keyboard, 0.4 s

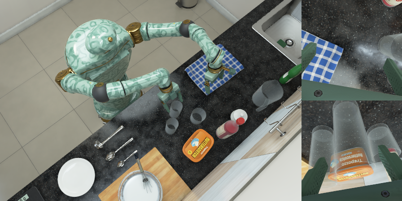R 122 1140 374, 37 82 -43, 76 -1 64, 83. L 334 1086 472, 21 94 -27, -67 -6 -74, 110. Camera 1280, -1 94 33, 100 1 0

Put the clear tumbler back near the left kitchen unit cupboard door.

R> a39 r50 w18 i1 j1 L> a17 f2 s24 i1 e7 l2
